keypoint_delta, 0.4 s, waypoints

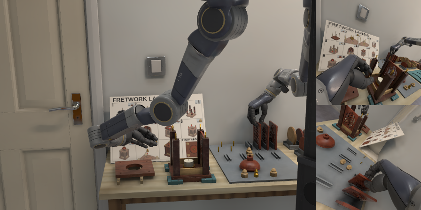R 440 462 1680, 0 100 0, -100 0 -6, 1, tips 15 39 124, 24 54 125, 6 55 125, -10 41 57, -22 41 53. L -27 435 1369, 86 49 13, 2 22 -98, 11, tips 15 -34 124, 21 -60 126, 4 -60 125, -12 -60 122, -28 -62 109. Base. Camera 581, -1 21 98, 100 3 0

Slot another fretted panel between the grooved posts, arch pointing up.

R471457482496501497505501502t503519492i498491496m499491496r499502498l500500499 L500500500500499504500501496t500500500i500500500m500500500r500500500l500500500 B500500500
